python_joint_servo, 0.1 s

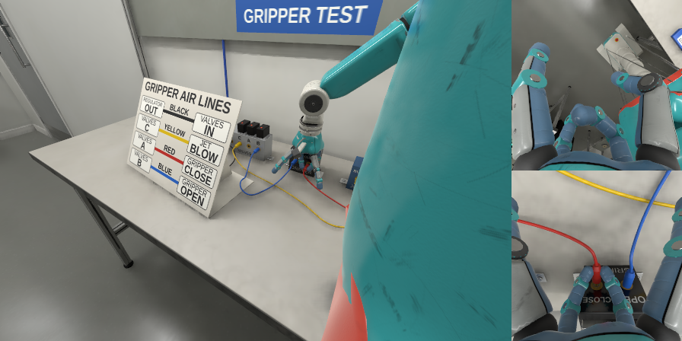R joints 9 83 -51 91 74 -49 60, 279 -588 53, 1 -8 -100, 72 -69 6, 96, tips 0 -95 109, 95 0 109, 0 14 126, -14 0 125. L joints 112 32 -58 74 -69 114 -16, 415 47 600, 0 0 -100, 0 -100 0, 50, tips 0 32 123, 73 0 123, 0 -32 123, 17 0 79. Torso joints 661. Base. Head -57 35. Camera 123 -73 412, 44 -69 -58, -84 -54 0
right.servo_j([0.152, 1.443, -0.885, 1.597, 1.283, -0.854, 1.040])
right.gripper.move(0.096)
right.move_thumb(0.000, -0.095, 0.109)
right.move_index(0.095, 0.000, 0.109)
right.move_middle(0.000, 0.014, 0.126)
right.move_ring(-0.014, 0.000, 0.125)
left.servo_j([1.960, 0.554, -1.014, 1.285, -1.208, 1.993, -0.279])
left.gripper.move(0.050)
left.move_thumb(0.000, 0.032, 0.123)
left.move_index(0.073, 0.000, 0.123)
left.move_middle(0.000, -0.032, 0.123)
left.move_ring(0.017, 0.000, 0.079)
torso.move(0.661)
base.move(0.000, 0.000, 0.000)
head.move(-0.999, 0.618)

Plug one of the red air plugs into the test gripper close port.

right.servo_j([0.152, 1.444, -0.884, 1.581, 1.294, -0.852, 1.022])
right.gripper.move(0.081)
right.move_thumb(0.000, -0.095, 0.108)
right.move_index(0.095, 0.000, 0.110)
right.move_middle(0.000, 0.003, 0.121)
right.move_ring(-0.003, 0.000, 0.121)
left.servo_j([1.960, 0.551, -1.015, 1.284, -1.209, 1.992, -0.278])
left.gripper.move(0.049)
left.move_middle(0.000, -0.031, 0.123)
